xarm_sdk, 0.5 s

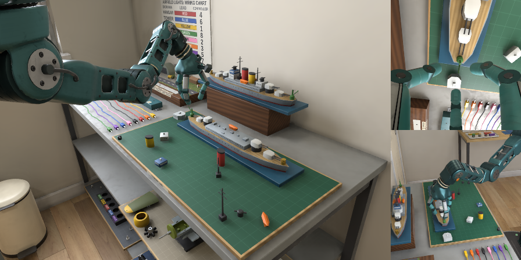R 597 307 117, -1 -1 -100, -95 33 0, 53, tips 0 -35 152, 30 17 152, -30 17 153. Base. Camera 57 -527 491, 49 74 -46, 82 -57 -5
arm.set_servo_cartesian([597.0, 307.4, 116.9, 179.9, -0.7, -109.1])
arm.set_gripper_position(306)
arm.move_thumb(0.0, -35.0, 152.3)
arm.move_index(30.2, 17.4, 152.2)
arm.move_middle(-30.3, 17.5, 152.6)
base.move(0.0, 0.0, 0.0)

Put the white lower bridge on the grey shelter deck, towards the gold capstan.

arm.set_servo_cartesian([587.5, 380.3, 59.5, 180.0, 0.0, -94.8])
arm.set_gripper_position(305)
arm.move_thumb(0.0, -34.4, 152.2)
arm.move_index(29.6, 17.3, 152.2)
arm.move_middle(-29.7, 17.4, 152.6)
